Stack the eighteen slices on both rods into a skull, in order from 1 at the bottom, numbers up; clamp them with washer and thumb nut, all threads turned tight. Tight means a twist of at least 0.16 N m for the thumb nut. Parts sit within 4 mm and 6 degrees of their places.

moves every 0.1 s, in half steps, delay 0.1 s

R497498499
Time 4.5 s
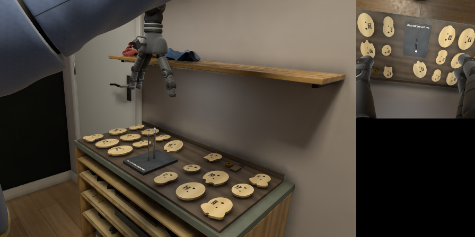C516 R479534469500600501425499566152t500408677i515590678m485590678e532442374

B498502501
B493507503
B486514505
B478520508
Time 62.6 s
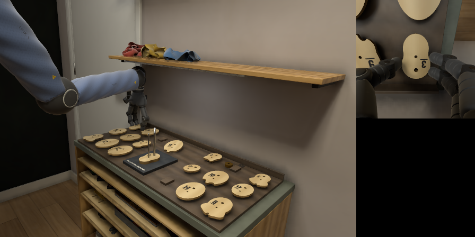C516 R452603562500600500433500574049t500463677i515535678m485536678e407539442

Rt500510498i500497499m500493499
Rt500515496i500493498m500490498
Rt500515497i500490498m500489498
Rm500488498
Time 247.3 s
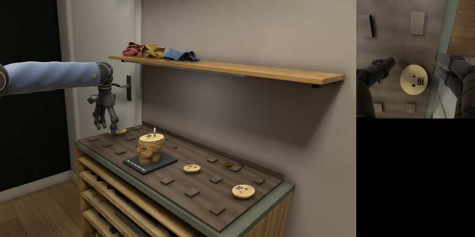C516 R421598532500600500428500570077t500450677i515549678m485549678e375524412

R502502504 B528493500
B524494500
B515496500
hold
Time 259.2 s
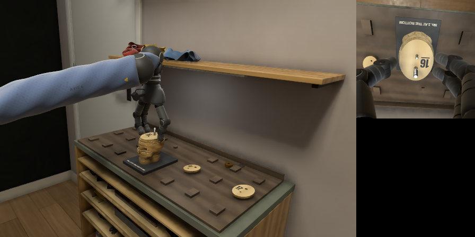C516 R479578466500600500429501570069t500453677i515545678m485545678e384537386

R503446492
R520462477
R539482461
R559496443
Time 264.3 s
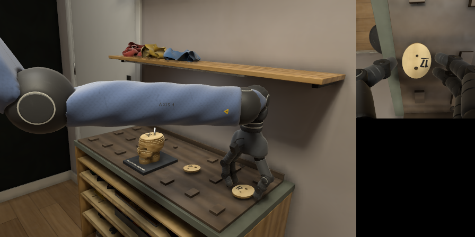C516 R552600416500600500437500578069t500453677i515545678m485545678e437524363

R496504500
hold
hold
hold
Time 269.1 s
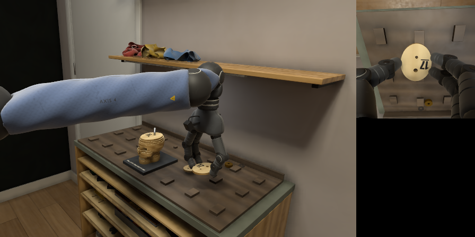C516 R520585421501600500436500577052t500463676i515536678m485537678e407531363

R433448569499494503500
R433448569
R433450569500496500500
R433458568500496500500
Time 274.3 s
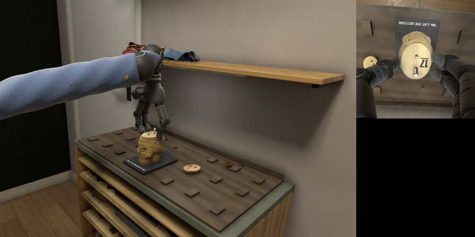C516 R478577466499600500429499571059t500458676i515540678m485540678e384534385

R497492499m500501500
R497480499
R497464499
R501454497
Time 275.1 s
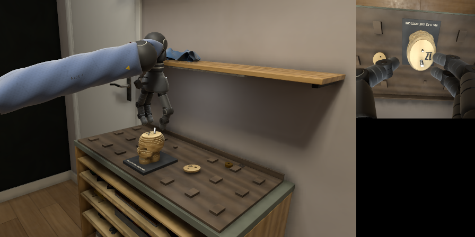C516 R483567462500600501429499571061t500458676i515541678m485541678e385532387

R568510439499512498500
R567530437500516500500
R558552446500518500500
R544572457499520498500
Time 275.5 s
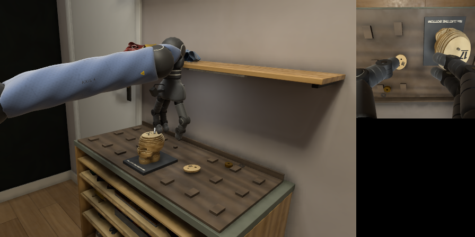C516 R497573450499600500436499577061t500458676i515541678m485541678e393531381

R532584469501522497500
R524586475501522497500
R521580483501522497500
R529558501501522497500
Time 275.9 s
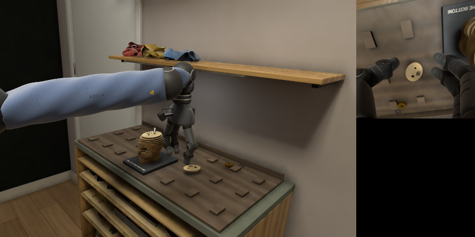C516 R504588444499600499447500585061t500458676i515541678m485541678e400533371

R535538519502520499500
R538516528502518499500
R530504530501516497500
R520494524501512497500
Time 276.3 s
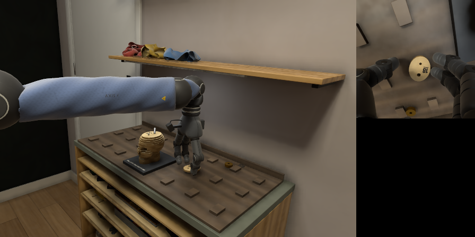C516 R512599447499600499462501592061t500458676i515541678m485541678e409527371

R511492515501508497500
hold
hold
hold
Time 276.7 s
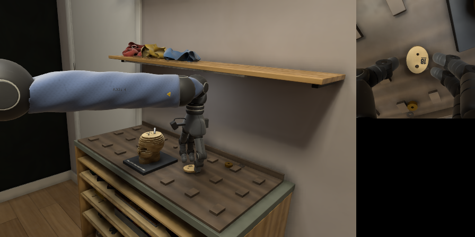C516 R515598450500600499467501594061t500458676i515541678m485541678e412522373

hold
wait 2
R496496502
hold
hold
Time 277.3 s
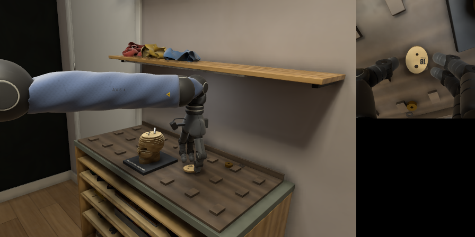C516 R515598451500600499466501594061t500458676i515541678m485541678e412522373

hold
R496500500t500502500i500498500m500498500
R496506500503498501500t500506499i500495499m500495499
R496510500t500503500i500498500m500498500
R497510499t500508499i500494499m500494499
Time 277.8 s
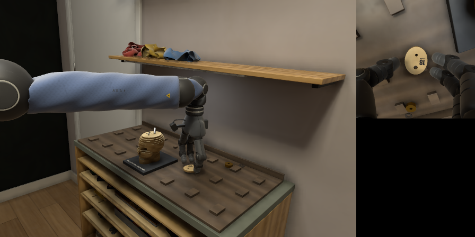C516 R515600451500600500466500594055t500461676i515539678m485539678e412522373

R497508499t500499500i500500501m500500501
R497504499
R496500500t500496501
R497498499i500501500m500501500
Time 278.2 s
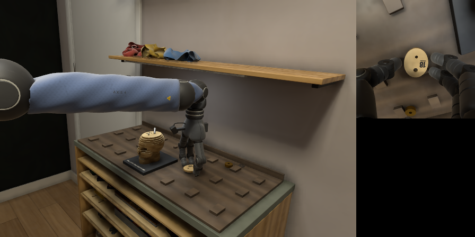C516 R515602451500600500466500594054t500462676i515538678m485538678e413522372

hold
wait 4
R495494498
hold
hold
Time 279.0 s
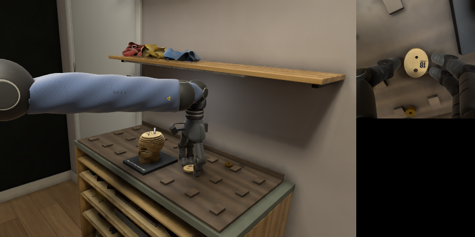C516 R515602451500600500466500594056t500460677i515538678m485538678e413522372

R497496499
hold
Rt500505500i500494500m500494500
R497496499
Rt500505500
R497496499t500505500i500494500m500499500
Rt500505500i500494500
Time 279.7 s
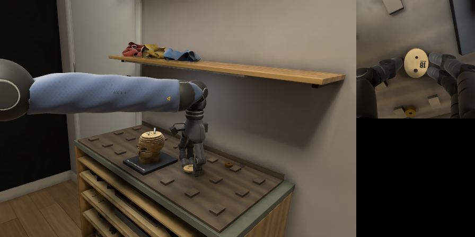C516 R515602451500600500466500594047t500465677i515533678m485534679e413522372

Rt500505500i500494500
Rt500501500i500499500m500498500
Rt500505498i500496498m500494498
Rt500511496i500492497m500490497
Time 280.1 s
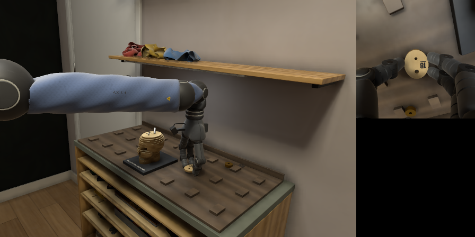C516 R515602451500600500466499594042t500468677i515530679m485534679e413522372

Rt500514496i500488497m500488497
R497496499t500513496i500489497
Rm500489498
hold
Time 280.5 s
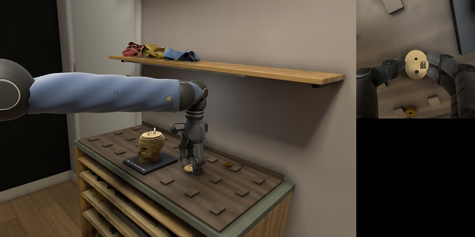C516 R515602451500600500465499594039t500470676i515529678m485533678e413522372

hold
R496482497
R492470493
R475472481500496500500
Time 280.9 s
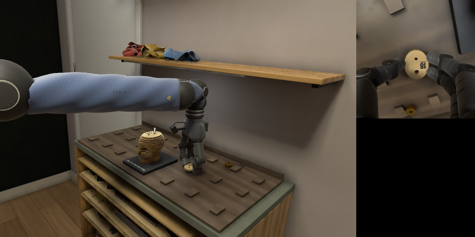C516 R515601451500600500466500594039t500470676i515529678m485532678e412522372

R457482465500494500500
R449474467500492500500
R449456476500490500500
R458428496498486501500
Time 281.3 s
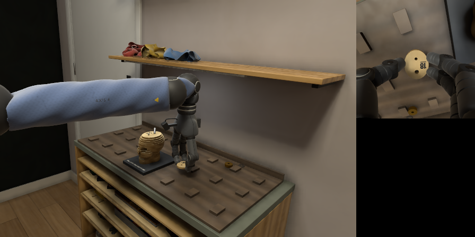C516 R507595444500600501461499592039t500470676i515529678m485532678e404531369

R465406515498486501500
R465394530498486501500
R458402533498484501500
R445422544498484501500
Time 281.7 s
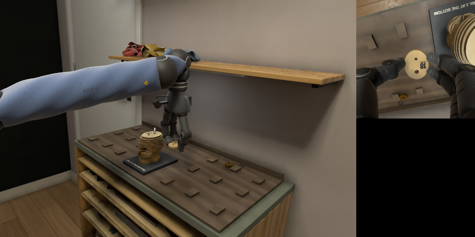C516 R500577447501600501452499588039t500470676i515529678m485532678e396534374

R433444554498484501500
R426470559498484501500
R430488558498486501500
R441496548498488501500
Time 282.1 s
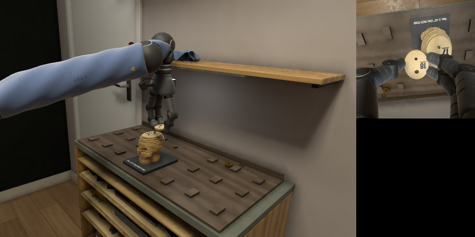C516 R488568457501600501443500582039t500470676i515529678m485532678e388533383

R453500536499492503500t500508498i500492498m500493498
R470506521501494502500
R485510510t500509498m500492498
R493506503t500511497i500491498m500491498
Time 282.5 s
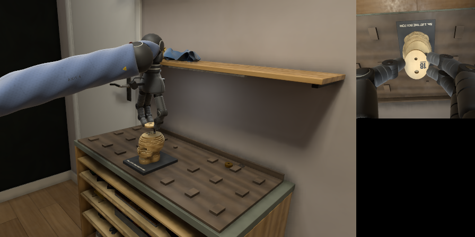C516 R478569465500600500438500578039t500469676i515529678m485532678e384533386

Rt500513496i500490497m500490498
R497496499t500511497i500491498m500491498
Rt500509497i500493498m500493498
Rt500509498m500493499
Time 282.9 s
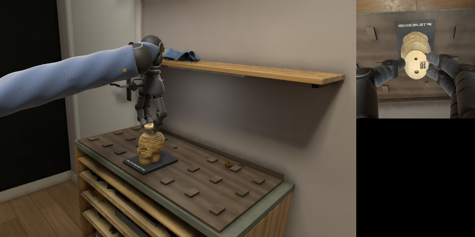C516 R478570465500600500437500578039t500469676i515529678m485532678e383534386

Ri500492498
Rt500512497i500491498m500491498
R496498500t500513496i500490497m500489497
R496500500t500509497i500493498m500493498
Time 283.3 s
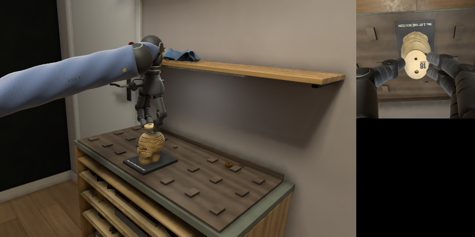C516 R478570465500600500437499578039t500469676i515529678m485532678e383534386

R496502500
R497504499
R497506499t500510497i500492498m500492498
R497504499t500511497i500491498m500491498
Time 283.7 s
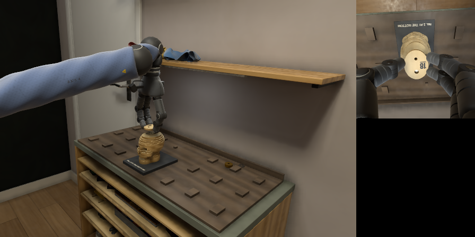C516 R478571465500600500438500578039t500469676i515529678m485532678e383534386

Rt500513497i500490498m500490498
Rt500513496i500490497
hold
Rt500511497i500491498m500491498
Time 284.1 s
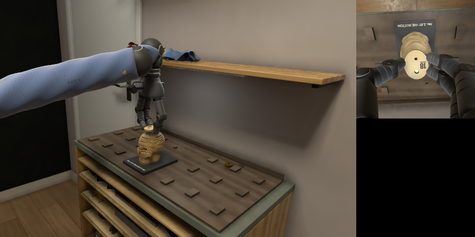C516 R478572465500600500438499578039t500469676i515529678m485532678e383534386

R497502499t500509498i500493498m500493499
R497508499t500510497i500492498m500492498
R497510499t500509498i500493498m500493499
R497508499
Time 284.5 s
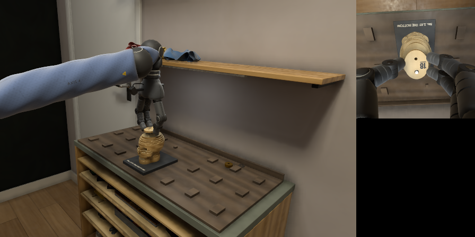C516 R478574465500600500438499578039t500469676i515529678m485532678e383534385

R497504499
R496500500
hold
hold
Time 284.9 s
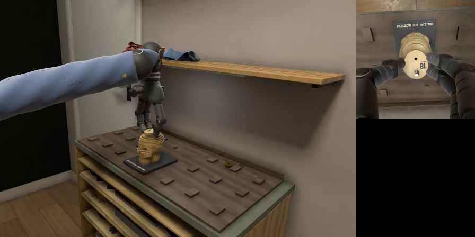C516 R478575465500600500438499578039t500469676i515529678m485532678e383535384

hold
Rt500506499i500496499m500496499
Rt500493503i500512504m500507502
Rt500465506i500532506m500529505
Rt500448502i500556501m500544504
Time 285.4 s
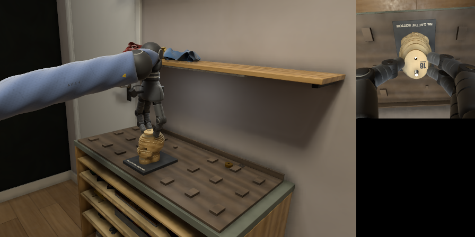C516 R478575465500600500437499578041t500468677i515530678m485533679e383535384

Rt500451498i500543499m500543500
Ri500529495m500529496
Rt500487496i500515496m500519495
Rt500493497
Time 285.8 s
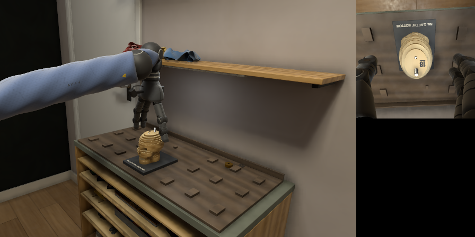C516 R478575465500600500437499578147t500413679i515583680m485582681e383535384

Rt500495498
R497486499t500506499i500492499m500493499
R497470499t500512500i500489500m500489500
R502460495t500512500i500490499m500490499
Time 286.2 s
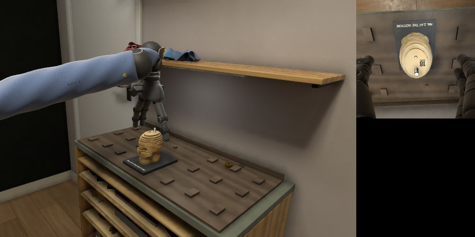C516 R478574465500600501437499578150t500412677i515585679m485585679e383535385

R507462483t500510499i500490499m500490499
R519472466t500507499i500489499m500490499
R534488446t500506500i500488500m500489500
R548500428499498498500t500506500i500488500m500488500
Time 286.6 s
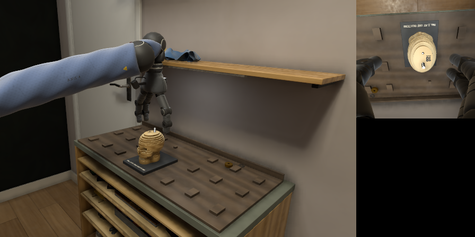C516 R481567460500600501437499578123t500425676i515571678m485571678e384534386

R555508416499496498500t500507500i500487500m500488500
R553518411498496501500t500507500i500488500m500488500
R545530412498496501500t500508500i500488500m500488500
R537542416499496498500t500508500i500487499m500488500
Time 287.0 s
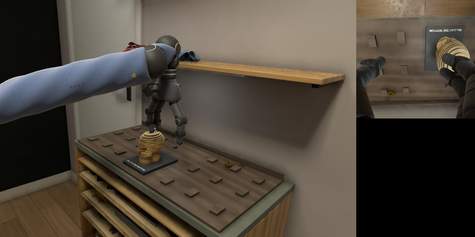C516 R493571443499600500435499576102t500433677i515557678m485558678e388535380

R531552416499496498500t500509500i500488494m500488496
R527558416499494498500t500509500i500489491m500488491
R525560417499494498500t500510500m500494495
R525554422499496498500t500510500m500497495
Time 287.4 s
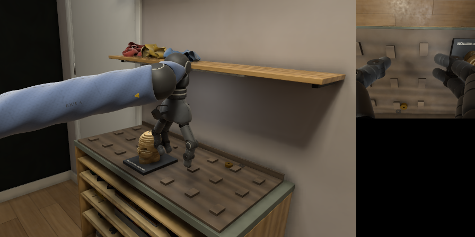C516 R500583425500600500432500574076t500443677i515541671m485542672e389540370

R520550431500496500500t500512494i500500499m500499498
R516542446500496500500t500505497m500499499
R512536456499496498500t500504500i500497499m500496498
R507528472499496498500t500503494i500501500m500500499
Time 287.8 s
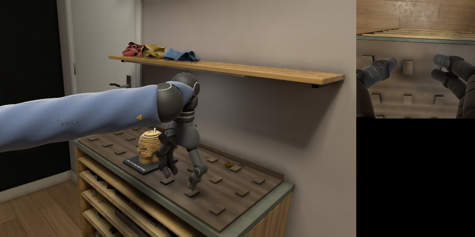C516 R505594411499600500430499572063t500454673i515540669m485540670e391543360

R500522487t500505499i500498500m500498500
R498512496t500509497i500495499m500496499
Rt500500497i500501500m500501500
Rm500502500
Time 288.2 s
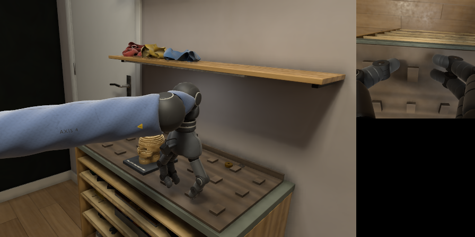C516 R506598408500600500429500571054t500461671i515537668m485537669e392544356

Ri500504501
hold
B501500500
B506499500
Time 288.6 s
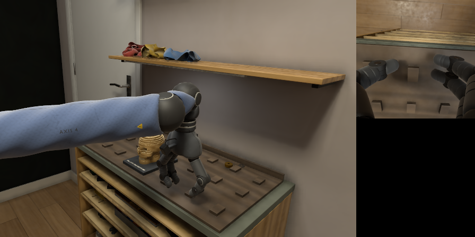C516 R506598408500600500429500571060t500458667i515540669m485540669e392544356

B513497500
B521495500
B527493501
B533491501
